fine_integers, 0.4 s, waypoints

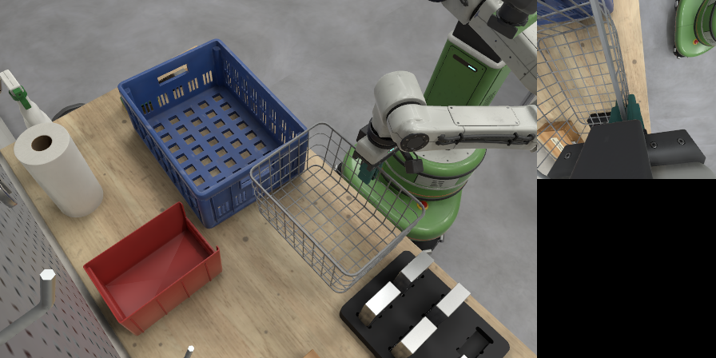R 650 152 176, 8 0 -100, -100 0 -8, 8. Camera 1144 410 971, -34 -41 -84, -77 64 0
64955,15216,17557,-21839,21750,-811,848

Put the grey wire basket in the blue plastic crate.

65212,14158,29118,-21701,21697,-973,0
